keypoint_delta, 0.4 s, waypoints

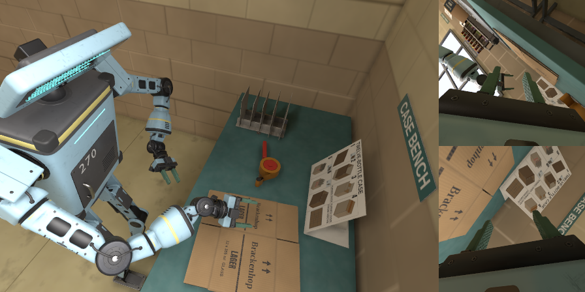R 155 875 487, 90 41 11, 20 -65 74, 80. L -184 986 716, 50 21 -84, 69 49 54, 45. Base. Camera 1070, 3 72 70, 100 -4 0

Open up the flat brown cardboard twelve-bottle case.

R471560531439535453443624496 L458564445505492503555440529 B500500500
